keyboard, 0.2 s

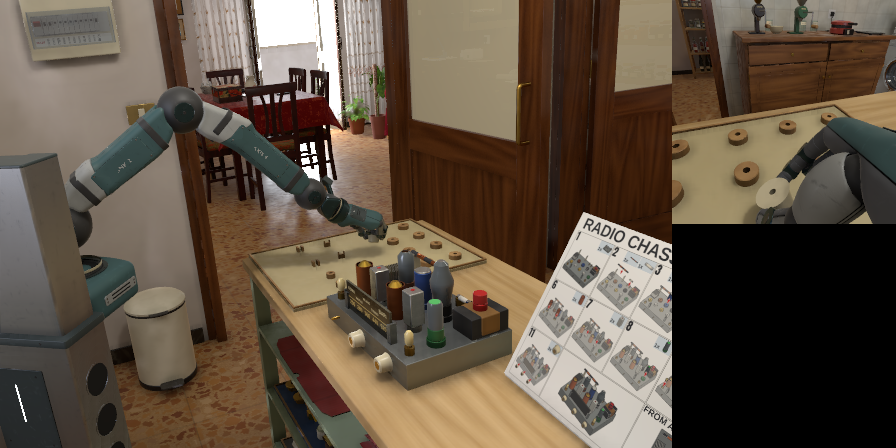R 53 553 1525, 18 78 59, 95 2 -30, 14, tips 15 27 124, 15 67 125, 6 45 63. Base. Camera 1422, -3 32 95, 100 8 0

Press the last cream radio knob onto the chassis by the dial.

> a3 s10 k6 q3 j3 x14
